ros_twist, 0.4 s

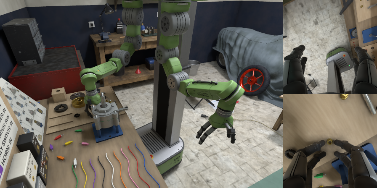R 498 27 24, -1 0 -100, -72 69 0, 22, tips 18 -19 147, 18 19 146, -18 19 147, -18 -19 147. L 114 573 70, 0 0 -100, 85 -53 0, 126, tips 18 74 147, 18 -74 147, -18 -74 147, -18 74 147. Base. Camera 693 832 645, -47 -71 -52, -83 55 -1

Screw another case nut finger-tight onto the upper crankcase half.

right_twist: {linear: {x: 0.000, y: 0.001, z: -0.002}, angular: {x: 0.00, y: 0.00, z: 0.00}}
right_gripper: {position: 0.014}
right_thumb: {thumb_x: 0.000, thumb_y: 0.012, thumb_z: 0.000}
right_index: {index_x: 0.000, index_y: -0.010, index_z: 0.000}
right_middle: {middle_x: 0.000, middle_y: -0.013, middle_z: 0.000}
right_ring: {ring_x: 0.000, ring_y: 0.012, ring_z: 0.000}
left_twist: {linear: {x: 0.000, y: 0.000, z: 0.000}, angular: {x: 0.00, y: 0.00, z: 0.00}}
left_gripper: {position: 0.126}
left_thumb: {thumb_x: 0.000, thumb_y: 0.000, thumb_z: 0.000}
left_index: {index_x: 0.000, index_y: 0.000, index_z: 0.000}
left_middle: {middle_x: 0.000, middle_y: 0.000, middle_z: 0.000}
left_ring: {ring_x: 0.000, ring_y: 0.000, ring_z: 0.000}
cmd_vel: {linear: {x: 0.000, y: 0.000}, angular: {z: 0.000}}
